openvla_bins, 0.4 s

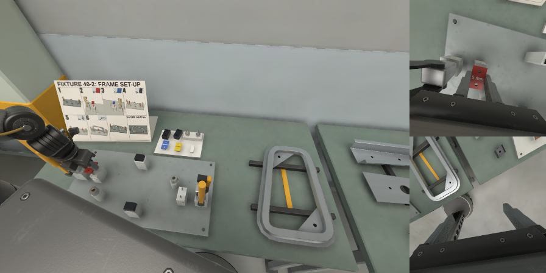R 533 187 257, 0 64 77, 93 29 -24, 110. L -451 119 694, 2 51 86, 99 9 -8, 29. Base. Head 22 50. Camera 719, 0 -64 -76

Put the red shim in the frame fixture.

128 128 128 128 128 128 255 130 129 130 137 127 127 0 128 128 128 128 128
